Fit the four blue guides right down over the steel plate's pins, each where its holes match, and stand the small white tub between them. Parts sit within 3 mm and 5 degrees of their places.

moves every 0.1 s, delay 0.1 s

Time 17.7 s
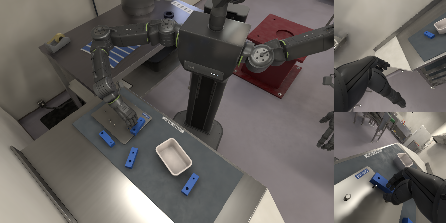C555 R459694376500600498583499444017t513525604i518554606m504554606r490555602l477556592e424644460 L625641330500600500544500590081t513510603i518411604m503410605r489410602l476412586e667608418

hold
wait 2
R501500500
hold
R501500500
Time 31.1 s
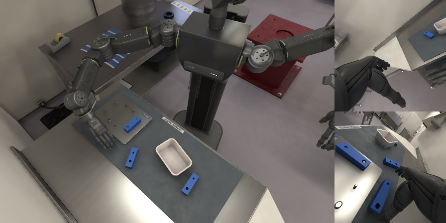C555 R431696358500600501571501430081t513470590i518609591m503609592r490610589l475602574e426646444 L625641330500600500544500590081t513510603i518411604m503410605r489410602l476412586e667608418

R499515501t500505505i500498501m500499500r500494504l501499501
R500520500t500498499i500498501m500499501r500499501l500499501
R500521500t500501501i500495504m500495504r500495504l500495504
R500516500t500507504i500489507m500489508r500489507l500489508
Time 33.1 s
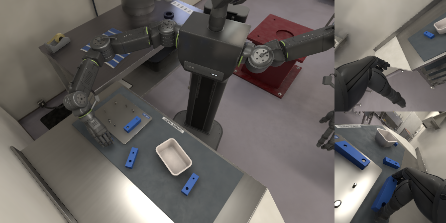C555 R430696357500600500571500430081t512486602i518589604m503584606r490582602l477581589e426646444 L625641330500600500544500590081t513510603i518411604m503410605r489410602l476412586e667608418

hold
R500494504500505500500
R500489507500511500500
R499485516500519500500
R498486524499524500500
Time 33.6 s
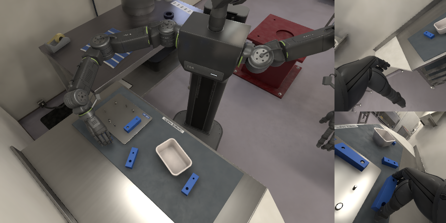C555 R430694358500600500566500425081t512486602i518590604m503585606r490582602l477581589e426645446 L625641330500600500544500590081t513510603i518411604m503410605r489410602l476412586e667608418

R496489532499530500500
R496493537499533499500
R496497539500535499500
R497498540500535499500
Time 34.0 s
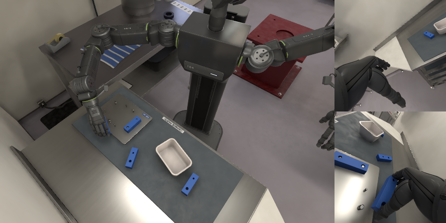C555 R429691369499600499536500407081t513486602i518590604m503585606r490582602l477581589e424642461 L625641330500600500544500590081t513510603i518411604m503410605r489410602l476412586e667608418

R497500540500535499500t500516503i500484504
R496500540499536499500
R496500540499536500500
R497499541499536500500
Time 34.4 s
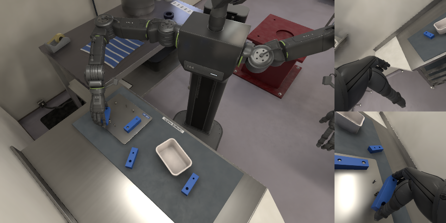C555 R428691384500600499490499400081t513487602i518590604m503585606r490582602l477581589e427640482 L625641330500600500544500590081t513510603i518411604m503410605r489410602l476412586e667608418

R497499541500535500500
R496499540500535500500
R495501535500532500500
R496504529500527500500
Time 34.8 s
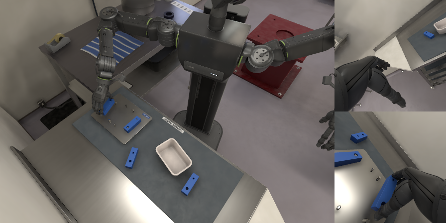C555 R427691397499600498452498412081t513487602i518590604m503585606r490582602l477581589e431638493 L625641330500600500544500590081t513510603i518411604m503410605r489410602l476412586e667608417

R498508520500520500500
R499510512500514500500
R500508506
Rt499514502m500494500
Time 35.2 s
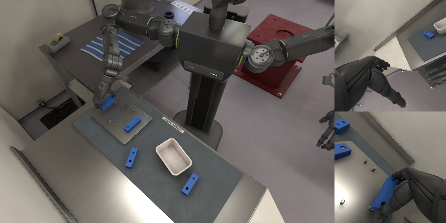C555 R426693402498600498436497423081t513487602i518590604m503585606r490582602l477581589e432638496 L625641330500600500544500590081t513510603i518411604m503410605r489410602l476412586e667608418

R500501501501501500500
hold
hold
hold
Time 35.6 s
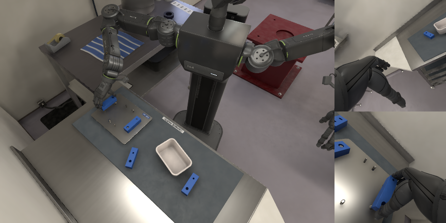C555 R426694403498600499435498424081t513488602i518590604m503585605r490582602l477581589e432638495 L625641330500600500544500590081t513510603i518411604m503410605r489410602l476412586e667608418

R502500500500500498500
R503500499499500496500
R503500499
R502501500
R501503500500500499500
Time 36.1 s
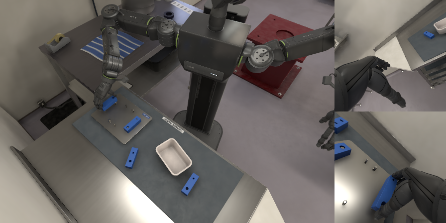C555 R427694402502600498435500424081t513488602i518590604m503585605r490582602l477581589e432638495 L625641330500600500544500590081t513510603i518411604m503410605r489410602l476412586e667608418

R501506500t499512502i499483504m501493501
R501507500
R500507501
hold
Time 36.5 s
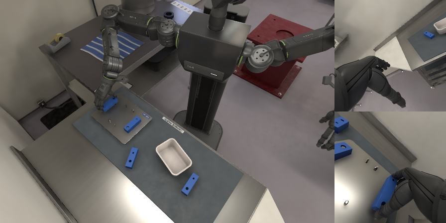C555 R427696402502600498435500424081t513487602i518591604m504585606r490582602l477581589e431638495 L625641330500600500544500590081t513510603i518411604m503410605r489410602l476412586e667608418

hold
hold
hold
hold
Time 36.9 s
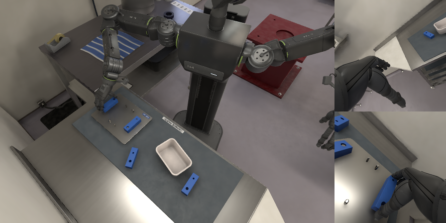C555 R427697402502600498435500424081t513488603i518588604m504586606r490582602l477581589e431638495 L625641330500600500544500590081t513510603i518411604m503410605r489410602l476412586e667608418

R501499501
hold
R500498501499500500500
R500492502495501499500
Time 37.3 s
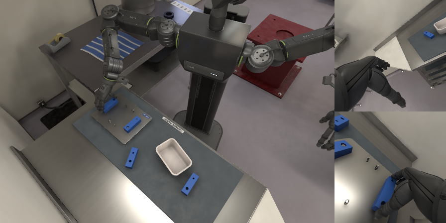C555 R427697402502600498435500424081t513489603i518588604m504586606r490582602l477581589e431638495 L625641330500600500544500590081t513510603i518411604m503410605r489410602l476412586e667608418

R500486502491501498500
R500487502t498511501i499484503m500492500
R500494502495500499500
R500501501
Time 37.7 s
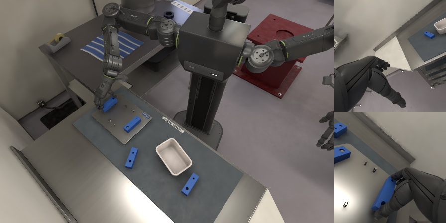C555 R427694402504600491434496425081t513489603i518588604m504586606r490582602l477581589e433637498 L625641330500600500544500590081t513510603i518411604m503410605r489410602l476412586e667608418

R500506501 L500500500
R500507501
R500507501
hold
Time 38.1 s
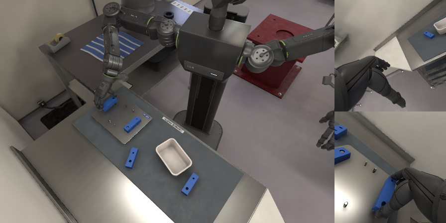C555 R427695402504599490434495425081t513490602i518588605m503585606r490582602l477581589e433637498 L625641330500600500544500590081t513510603i518411604m503410605r489410602l476412586e667608417

hold
hold
hold
R500504501499500501500
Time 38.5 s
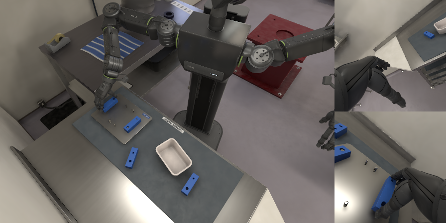C555 R427696402504599490434495425081t513490602i518587605m503585606r490582602l477581589e433637498 L625641330500600500544500590081t513510603i518411604m503410605r489410602l476412586e667608417

R500509501498500501500
R501512501
R501511501t499508502i499489503m500494501
R501507501499500500500t500503500i500497501m500498500
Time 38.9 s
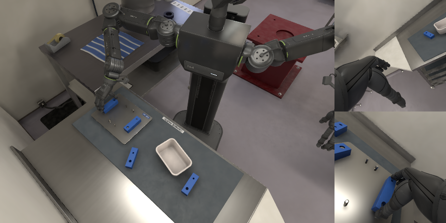C555 R427699402503599488434493425081t513489602i518587605m503584606r490582602l477581589e433637498 L625641330500600500544500590081t513510603i518411604m503410605r489410602l476412586e667608417

Rt500500499i500501500m500501500r500501500
Rt500499500i500502500m500502500r500502500l500501499
R500499501t500498499i500502499m500502500r500503500l500502499
R500498501t500498499i500502499m500502500r500503500l500503499
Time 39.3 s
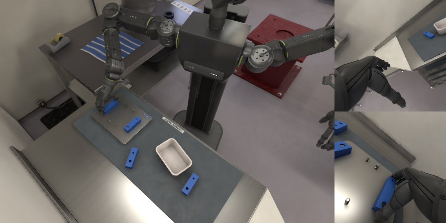C555 R427700402503599487434492425081t513487601i518589604m503587606r490583602l477582589e433637498 L625641330500600500544500590081t513510603i518411604m503410605r489410602l476412586e667608417

R500495500t500495497i500507496m500507497r500506500l500506497
R500485499t499495498m500509496r500511497l500510494
R503474496t500497499r500511496l500509494
R515468485501500500500m500504498
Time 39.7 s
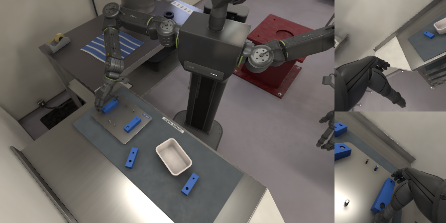C555 R427696402503599487434492425081t512482599i518595600m503595603r490594600l477591583e433637498 L625641330500600500544500590081t513510603i518411604m503410605r489410602l476412586e667608417

R531468471502499500500t500498499i500503498m500504497r500506497l500505496
R546475456t499497499i500503498m500504497
R556483447502498501500r500503498e476508422
R559490442502498501500t500499499e481506408
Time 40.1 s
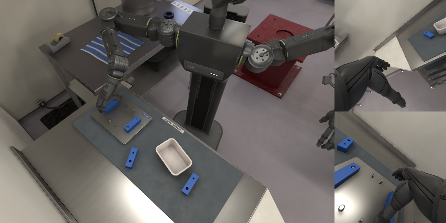C555 R440687389503599489435494424081t512480598i518598598m503599599r490600597l477596580e427640483 L625641331500600500544500590081t513510603i518411604m503410605r489410602l476412586e667608418

R561495441e490500401
R560498442502499501500e500491398
R561498443502499501500e512477400
R561498443502498501500e524465402
